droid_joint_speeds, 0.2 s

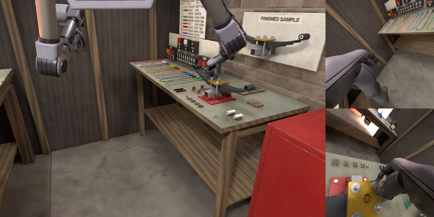R joints 14 36 75 73 -81 -89, 470 -437 986, 13 -1 -99, 26 96 2, 3, tips 14 33 124, 22 60 125, 5 43 72, -11 40 64, -27 38 58. L joints 1 10 129 8 -92 6, 442 300 1144, 0 0 -100, -100 1 0, 38, tips 15 -10 115, 24 -82 117, 5 -43 74, -11 -40 66, -27 -38 59. Torso joints 758. Base. Camera -770 -140 1353, 91 -1 -41, -1 -100 -1

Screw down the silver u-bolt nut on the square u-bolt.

[-0.84, 0.03, 1.00, -0.90, 1.45, 2.48, 1.00, 0.002, 0.005, -0.001, -0.001, -0.008, -0.003, 0.000, 0.000, -0.013, 0.000, 0.000, -0.013, 0.000, 0.000, -0.006, 0.01, 0.01, -0.01, 0.00, 0.00, 0.00, 0.61, 0.000, 0.000, 0.000, 0.000, 0.000, 0.000, 0.000, 0.000, 0.000, 0.000, 0.000, 0.000, 0.000, 0.000, 0.000, 0.000, 0.000, 0.000, 0.00]
